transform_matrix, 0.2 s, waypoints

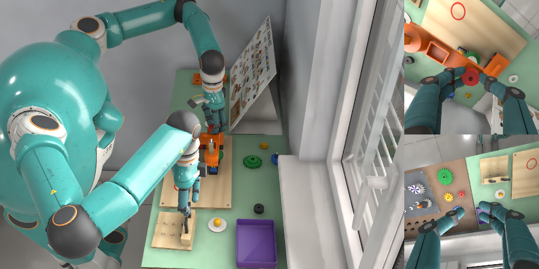R 397 -270 262, 0 0 -100, 13 99 0, 25, tips 0 -21 145, 12 21 146, -12 21 146. L 439 138 166, 0 0 -100, -51 86 0, 22, tips 0 20 144, 12 -18 146, -12 -19 146. Base. Camera 494 -1020 1114, -6 76 -65, 100 6 -3
right matrix: -0.991 0.134 0.003 0.397 0.134 0.991 -0.002 -0.270 -0.003 -0.001 -1.000 0.262; gripper: 0.025; thumb: 0.000 -0.021 0.145; index: 0.012 0.021 0.146; middle: -0.012 0.021 0.146
left matrix: -0.862 -0.507 0.002 0.439 -0.507 0.862 -0.002 0.138 -0.001 -0.003 -1.000 0.166; gripper: 0.022; thumb: 0.000 0.020 0.144; index: 0.012 -0.018 0.146; middle: -0.012 -0.019 0.146
base: 0.000 0.000 0.000

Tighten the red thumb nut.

right matrix: -0.991 0.134 0.002 0.397 0.134 0.991 -0.002 -0.270 -0.003 -0.001 -1.000 0.262
left matrix: -0.850 -0.526 0.002 0.439 -0.526 0.850 -0.002 0.138 -0.001 -0.003 -1.000 0.167; gripper: 0.008; thumb: 0.000 0.018 0.144; index: 0.012 -0.017 0.145; middle: -0.012 -0.018 0.146
